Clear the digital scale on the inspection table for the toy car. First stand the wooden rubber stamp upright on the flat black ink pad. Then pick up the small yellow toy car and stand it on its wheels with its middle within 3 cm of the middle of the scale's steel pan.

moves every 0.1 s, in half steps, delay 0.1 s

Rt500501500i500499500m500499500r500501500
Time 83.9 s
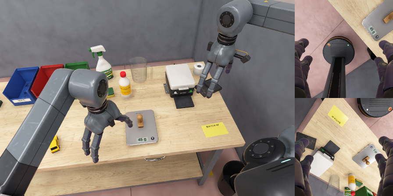C548 R561636391500600500437500422151t522413676i522587676m478587676r478413676e636566315 L456653336500600500563500578151t522588676i522412676m478412676r478588676e416612241

R489508501500504500500t500503501i500496501m500496501r500504501e502508513
R472520502500508500500t500508503i500488504m500488504r500512504e505520535
R451534504500512500500t500504500i500496500m500496500r500504500e502538563
R431546507500518500500e491538581
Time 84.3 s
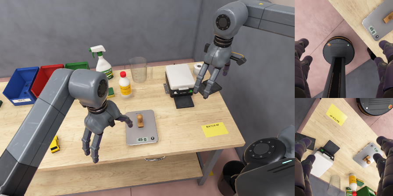C548 R557639391500600500434500425143t522418678i522580678m478580678r478420678e636568319 L456653336500600500563500578151t522588676i522412676m478412676r478588676e416612241

R418554510500522500500t500500498i500502498m500502498r500498498e472522581
R410558509500522500500t500503499i500498499m500498499r500502499
R410558507502522501500t500508500i500494500m500494500r500506500
R412554508501522502500t500509502i500486503m500486503r500514503
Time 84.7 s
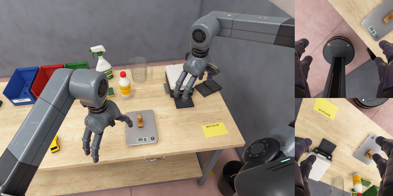C548 R539651393501600499423500437139t522421676i522579677m478579677r478421677e630573337 L456653336500600500563500578151t522588676i522412676m478412676r478588676e416612241

R419550506501522502500t500505500i500496499m500496499r500504499e460544580
R430546505501520502500t500504500i500502499m500502499r500498499e471572579
R438542505501516502500t500507501i500488501m500488501r500512501e473582571
R444536505501514502500t500498499i500498499m500498499r500502499e469562556
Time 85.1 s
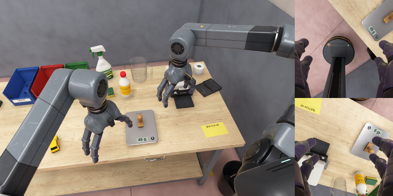C548 R522662394501600500414500450125t522429677i522573677m478573677r478427677e621582354 L456653336500600500563500578151t522588676i522412676m478412676r478588676e416612241

R451530504502512501500t500505499i500493499m500493499r500507499e463516533
R455524504502512501500t500501498i500501498m500501498r500499498e454472516
R455524504501510502500t500503499i500497499m500497499r500503499e450450508
R451526504501512502500t500503500i500496500m500496500r500504500e436440504
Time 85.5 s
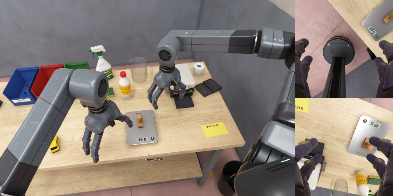C548 R512669395501600500409501458113t522433676i522566676m478566676r478434676e612586363 L456653336500600500563500578151t522588676i522412676m478412676r478588676e416612241

R438538505499516502500t500505500i500495500m500495500r500505500e412430503
R425546507499520502500t500508500i500495500m500495500r500505500e396444507
R415548506501520502500t500509500i500495500m500495500r500505500
R411552505501522502500t500509500i500492500m500492500r500508500
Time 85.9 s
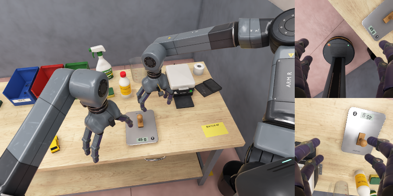C548 R497678396502600499404501471101t522440676i522560676m478560676r478440676e593573365 L456653336500600500563500578151t522588676i522412676m478412676r478588676e416612241

R415558505501522502500t500507500i500495500m500495500r500505500
R428562504501520502500t500506500i500495500m500495500r500505500
R453556503501514502500i500495500m500495500r500505500
R477542502503510505500t500501500
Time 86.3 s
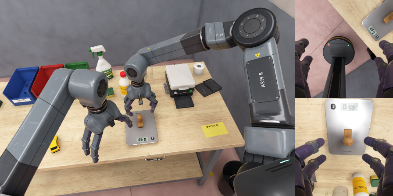C548 R481690397502600499401502486085t522449676i522554676m478554676r478446676e570573369 L456653336500600500563500578151t522588676i522412676m478412676r478588676e416612241

R491522502t500504500i500493500m500493500r500507500
Rt500510499i500486499m500486499r500514499
Rt500499500i500501500m500501500r500499500
R500500500500500500500t500496500i500504500m500504500r500496500
